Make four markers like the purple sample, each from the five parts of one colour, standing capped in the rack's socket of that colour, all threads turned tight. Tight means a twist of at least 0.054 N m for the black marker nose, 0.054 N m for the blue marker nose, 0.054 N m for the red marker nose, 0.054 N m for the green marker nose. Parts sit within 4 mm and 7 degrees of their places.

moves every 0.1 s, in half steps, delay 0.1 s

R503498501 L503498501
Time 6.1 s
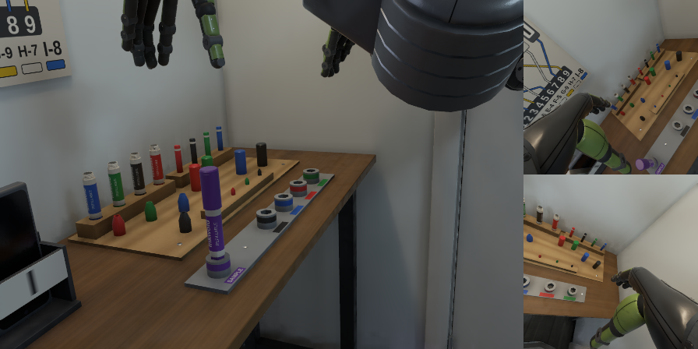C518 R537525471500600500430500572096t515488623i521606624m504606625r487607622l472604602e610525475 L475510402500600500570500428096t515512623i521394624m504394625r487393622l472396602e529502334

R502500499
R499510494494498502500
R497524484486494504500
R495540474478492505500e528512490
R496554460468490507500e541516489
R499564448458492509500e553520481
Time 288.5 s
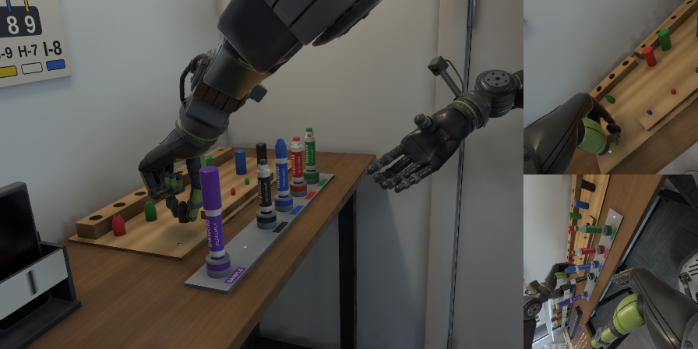C518 R548552439433492426451579537096t515488623i521606624m504606625r487607622l472604602e668527452 L465566422499600500584500446005t515468624i516439625m507456564r490458557l478459551e509491341

L503454501
L507448501
L516444502
L529444501
L539446500
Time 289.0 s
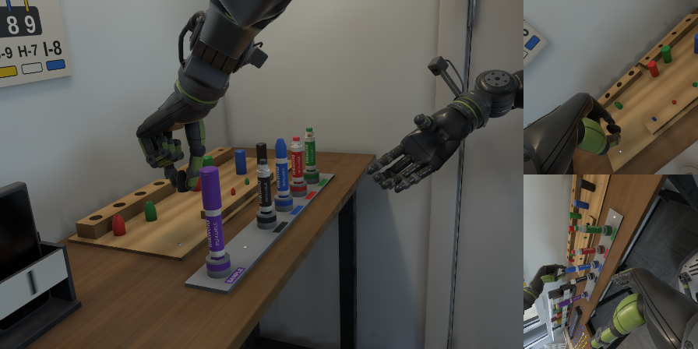C518 R548552439433492426451579537096t515488623i521606624m504606625r487607622l472604602e668527453 L467552422499600500584501446005t515467624i516439625m507455562r490458556l478458551e507480337

L548450501
L554458503
L557466501
L562476502
L565488500501500497500e500488496
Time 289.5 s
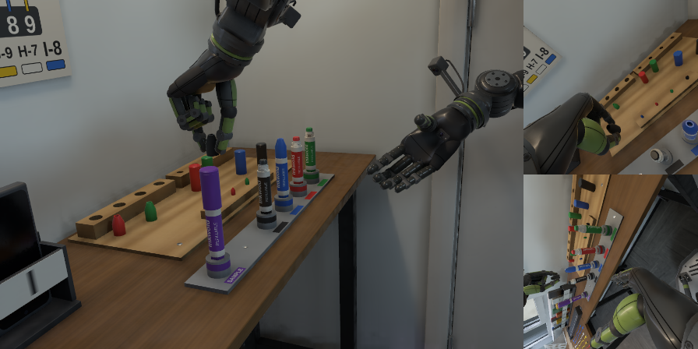C518 R548552439433492426451579537096t515488623i521606624m504606625r487607622l472604602e668527453 L481540422499600500584501446005t515467624i516439625m507455562r490458556l478458551e506473334

L561498500e501500497
L555506502e506518499
L543514503e512530502
L529518502e512528502
L519514503e507518501
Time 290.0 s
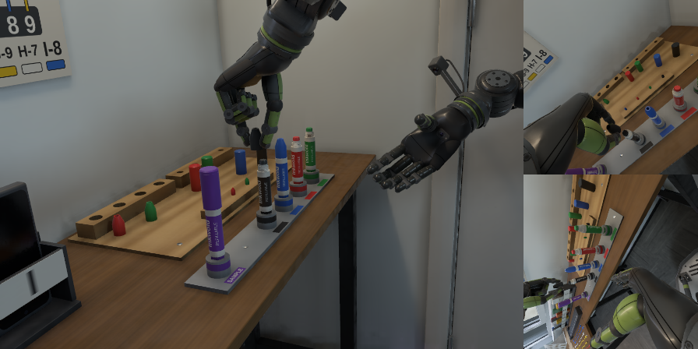C518 R549552439433492427451579537096t515488623i521606624m504606625r487607622l472604602e668527452 L495542422500600501584500446005t515467624i516439625m507455562r490458556l478458551e508477334

Le503506501
hold
hold
hold
L499500503496500502500
L498502505493500505500
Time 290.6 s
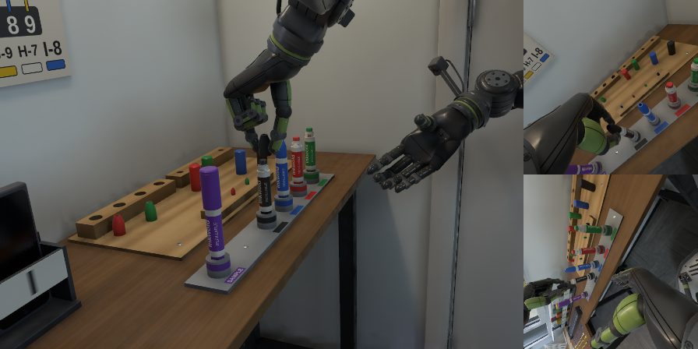C518 R548552439433492426451579537096t515488623i521606624m504606625r487607622l472604602e668527452 L497543422500600500584500446005t515467624i516439625m507455562r490458556l478458551e508478334

L498504505493500505500
L499502503493500503500
L499502503493500503500
L498502505493500505500
hold
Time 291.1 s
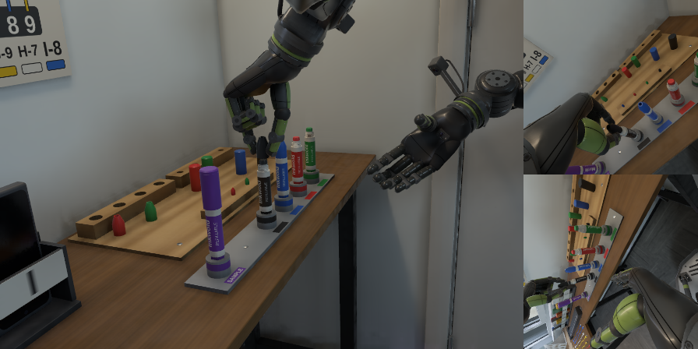C518 R548552439433493426451579537096t515488623i521606624m504606625r487607622l472604602e668527452 L496544423496600494584500446005t515467624i516439625m507455562r490458556l478458551e509485337

L501500502
hold
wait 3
L502500499
hold
L500502500
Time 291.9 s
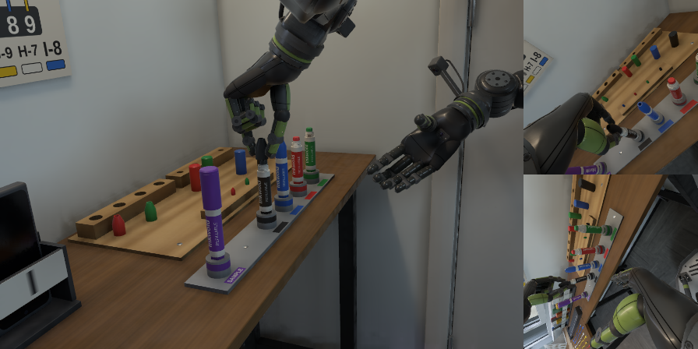C518 R548552439433492426451579537096t515488623i521606624m504606625r487607622l472604602e668527452 L496545423495600493584500446005t515467624i516439625m507455562r490458556l478458551e509486337

L501504502
L501506502
L501506502
L501506502
L503506501
